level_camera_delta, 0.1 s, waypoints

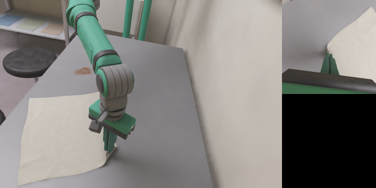R -18 544 356, 0 100 0, -87 0 50, 2. Camera 583, 10 64 76, 99 -16 0

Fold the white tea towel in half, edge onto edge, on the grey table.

R483489514501509500501
